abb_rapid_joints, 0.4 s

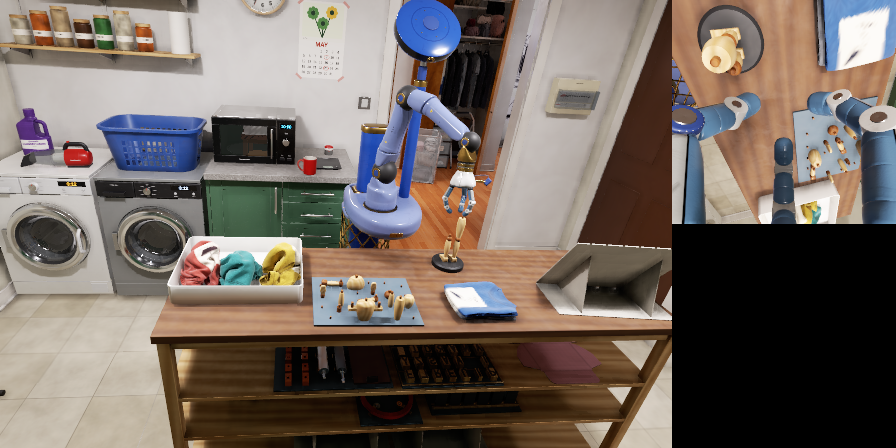R joints -30 7 0 108 -9 58 75, 436 188 272, 18 -4 -98, 75 -64 16, 45, tips 0 -31 146, 27 15 146, -26 15 146. Torso joints 593. Base. Camera 1718 -512 860, -88 17 -44, 15 99 7
MoveAbsJ [-30.3,7.0,0.5,108.0,-8.5,57.6,75.0], vmax, fine, tool0;
g_MoveTo 45.0;
Set_thumb [0.0,-30.7,146.1];
Set_index [26.7,15.0,146.3];
Set_middle [-26.3,14.8,146.1];
Set_torso [592.7];
Set_base [0.0,0.0,0.0];

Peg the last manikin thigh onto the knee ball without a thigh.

MoveAbsJ [-20.4,14.5,-3.2,100.8,-5.2,57.4,52.3], vmax, fine, tool0;
g_MoveTo 44.8;
Set_thumb [0.0,-30.8,146.1];
Set_index [26.9,15.0,146.2];
Set_middle [-26.4,14.8,146.1];
Set_base [0.2,0.0,0.0];
